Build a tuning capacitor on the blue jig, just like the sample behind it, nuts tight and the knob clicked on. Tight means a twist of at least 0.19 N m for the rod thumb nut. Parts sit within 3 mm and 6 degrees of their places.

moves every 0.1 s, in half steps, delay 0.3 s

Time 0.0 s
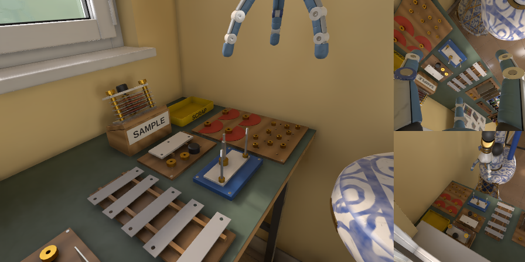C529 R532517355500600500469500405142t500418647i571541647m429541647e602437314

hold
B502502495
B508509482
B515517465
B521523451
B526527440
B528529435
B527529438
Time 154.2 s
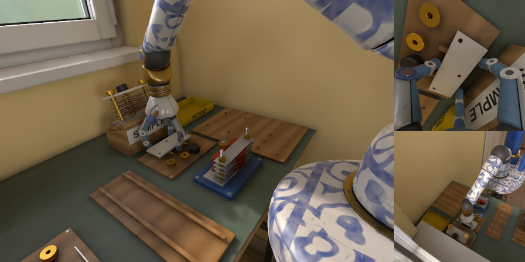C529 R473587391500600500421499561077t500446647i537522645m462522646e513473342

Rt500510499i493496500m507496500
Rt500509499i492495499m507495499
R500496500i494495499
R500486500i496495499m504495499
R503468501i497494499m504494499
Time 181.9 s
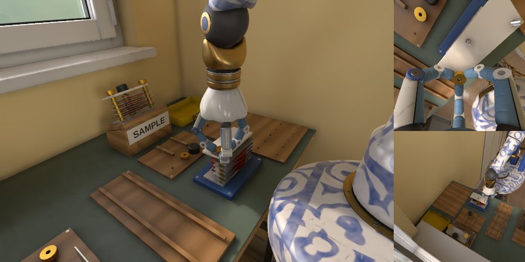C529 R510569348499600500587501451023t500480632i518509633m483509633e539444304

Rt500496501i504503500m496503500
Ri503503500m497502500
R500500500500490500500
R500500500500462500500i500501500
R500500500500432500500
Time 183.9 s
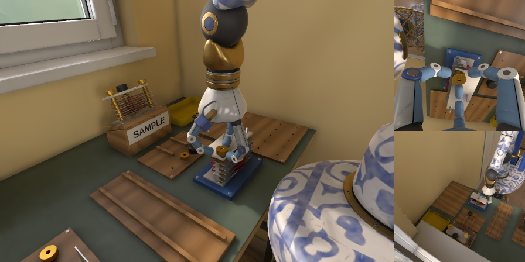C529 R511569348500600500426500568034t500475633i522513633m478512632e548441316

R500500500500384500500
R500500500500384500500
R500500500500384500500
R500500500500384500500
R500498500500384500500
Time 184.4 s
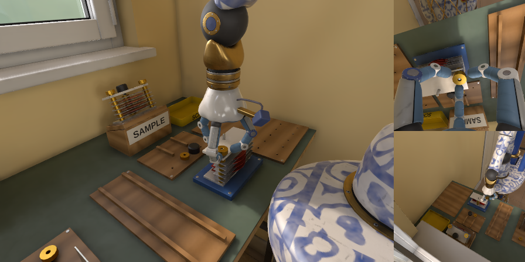C529 R511569348500600500406500465034t500475633i522513633m478512632e550441319

R500498500500384500500
R500500500500384500500
R502500499500384500500e503500501
R502500499500392500500t500504500i497498500m503499500
R500500500501420502500t500505500i496497500m504498500
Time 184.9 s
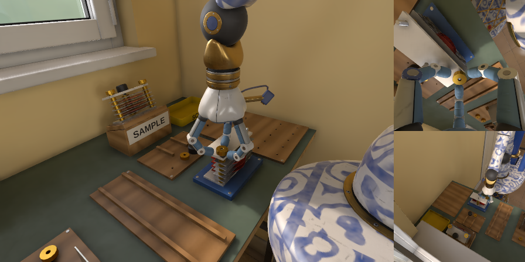C529 R510569348500600500501500400034t500475633i522513633m478512632e552441321

R498500501501452502500t500505500i496497500m504498500
R500500500500478500500t500504500i496497500m504498500
Rt500503500i495498500m504498500
R500500500t500498500i500500499m504498500
Rt500501498i497498497m503498498
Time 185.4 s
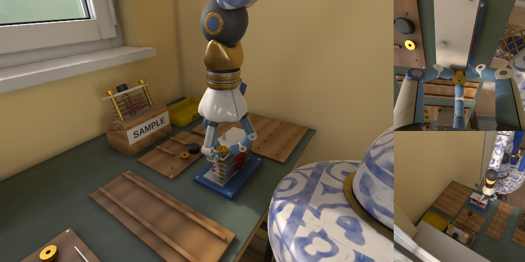C529 R510569348500600500551500414024t500480633i518510633m482510632e552441322

R500500500500510500500t500505497i493496495m507496495
R500500500500538500500t500506496i490495494m508495494
R500500500500570500500t500504498i492496496m506496496
R500500500500596500500t500504497i492496495m507496495
R500498500500610500500t500505497i491496495m508495495
R500498500500616500500t500506497i490495494m509494494
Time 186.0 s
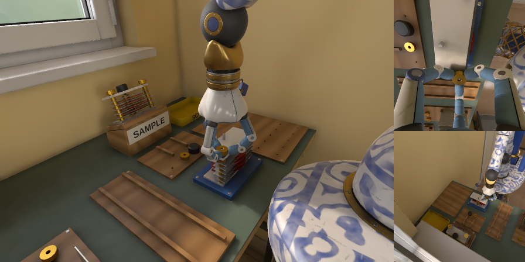C529 R510569348500600500525500403021t500481632i516509632m484509632e552441321

R500498500500618500500
R501498502500618500500
R501498502500616500500
R500498500498616501500
R500498500498618501500
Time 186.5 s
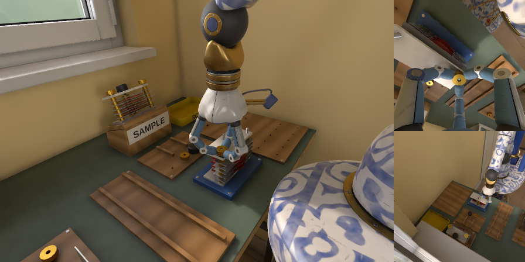C529 R510569348500600500426500432020t500481632i516508632m484509632e550441319

R500498500500616500500
R500498500500618500500
R500498500500618500500
R500498500498618501500e489500485
R500498500498614501500
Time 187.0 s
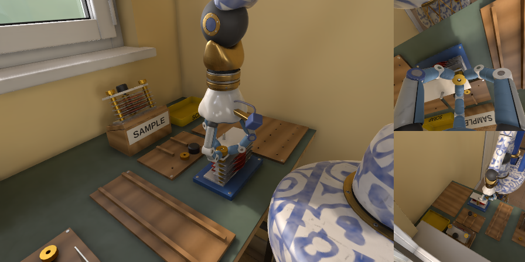C529 R511569348500600500407500536020t500481632i516508632m484509632e549441317

R500498500500616500500
R500496500500616500500t500506496i490496494
R500496500500618500500
R500498500500618500500
R500498500500618500500
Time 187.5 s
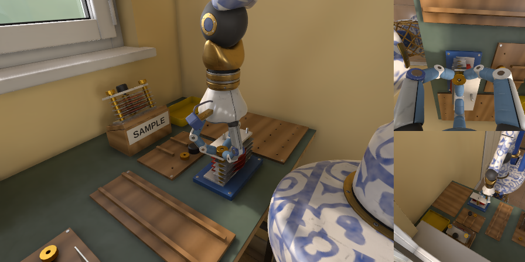C529 R511569347500600500490500600020t500481632i516508632m484509632e546442314

R500498500500616500500
R500498500500618500500
R500498500500616500500
R500498500500616500500
R500498500500618500500
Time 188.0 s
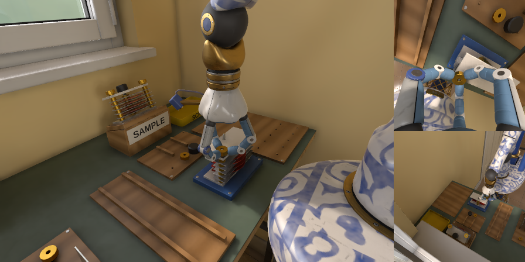C529 R510569347500600500579500561020t500481632i515509632m484509632e543442310

R500498500500608500500t500504498i493497496m506496496e480508470
R500498500500576500500t500501499i498499499m502499499
R500498500502546499500t500499500i501500500m499500500
R500498500499522498500t500498500i501501500m499500500
Rt500498500i501501500m498500500
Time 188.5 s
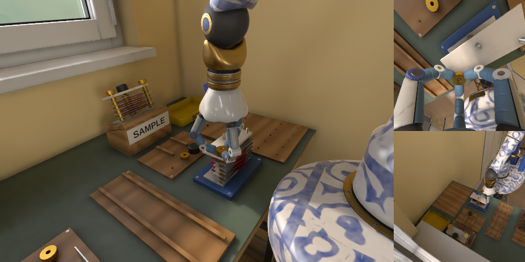C529 R510569348499600500593501463021t500481632i516509632m484510632e539444304

R501500502500500500500t500497499i501502499m498501499
Rt500496500i504503499m496502499
R500500500i504502500m497502500
R500500500500492500500t500498501
R500500500500466500500
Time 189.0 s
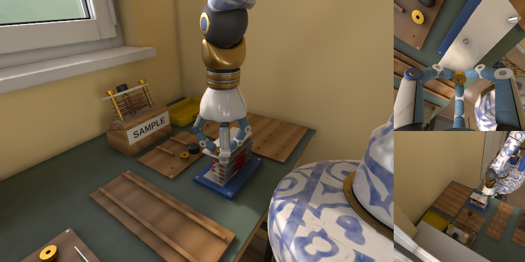C529 R510569348500600500586500449027t500478632i518510632m481511632e538444303

R500500500500434500500
R500500500500408500500
R500498500500392500500
R500498500500386500500
R500498500500386500500
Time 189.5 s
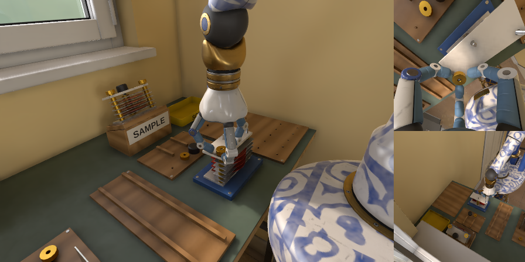C529 R510569348500600500598500483033t500475632i521512632m479513632e541443306

R500500500500386500500
R500500500500384500500
R500498500500386500500
R500498500500386500500
R500500500500384500500
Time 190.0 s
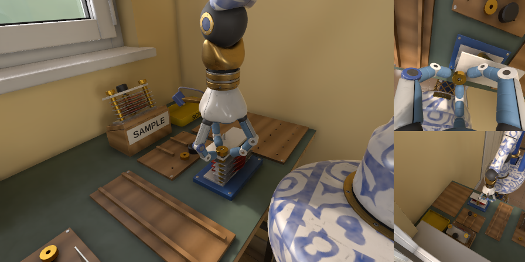C529 R510569347500600500552500586033t500475632i521512632m479513632e545442312

R498500501500386500500
R500500500498388501500
R500498500500386500500
R500498500500384500500
R500500500500384500500
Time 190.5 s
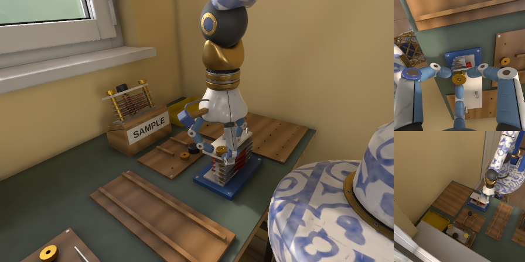C529 R511569347500600501458499591033t500475632i521512632m479513632e548441315

R500500500500384500500
R500500500500386500500
R500500500500386500500
R501500502502384499500
R500500500502386499500
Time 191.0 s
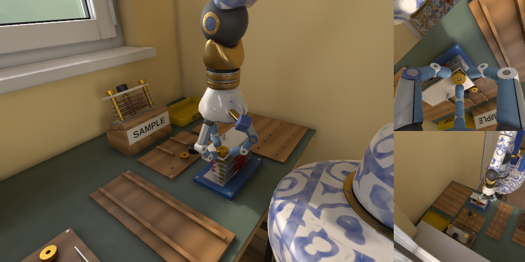C529 R511569348499600500400499493033t500475632i521512632m479513632e550441318

R499500498500386500500
R500500500500386500500
R500498500500386500500
R502498499500386500500
R502500499500392500500t500505500i497499500m502498500
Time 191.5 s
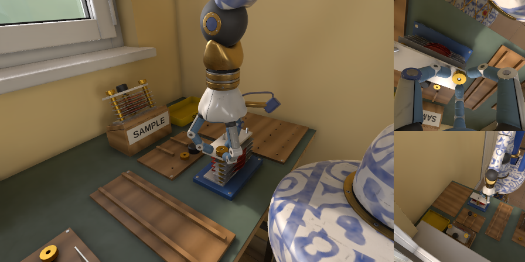C529 R510569348499600500451500413033t500475633i521512632m479513632e551441320

R500500500500420500500t500506500i496498500m504497500e499500498
R498498501500450500500i496498500
R500498500500476500500t500504500i496498500m504498500
Rt500501500i498499500m504498500
Rt500498500i501500500m502499500
